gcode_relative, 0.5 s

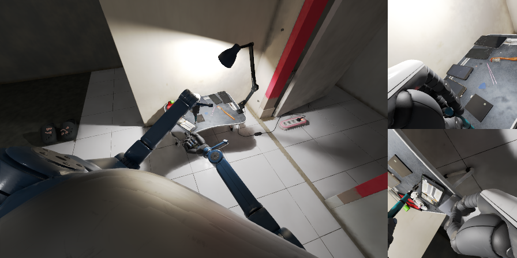R 653 373 364, 31 87 37, 13 35 -93, 0, tips 46 111 135, 41 156 173, 7 57 91, -14 54 83, -31 53 78. L 794 385 392, 11 2 -99, -91 -40 -11, 1, tips 21 -57 176, 34 -79 178, 8 -81 178, -14 -61 79, -32 -60 72. Camera 124 39 1115, 57 30 -76, 47 -88 0

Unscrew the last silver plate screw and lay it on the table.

T1 G91 G1 X-0.5 Y0.8 Z0.1
T2 G91 G1 X-0.3 Y1.5 Z-4.8 A0.1 B0.3 C-3.3 S0.0
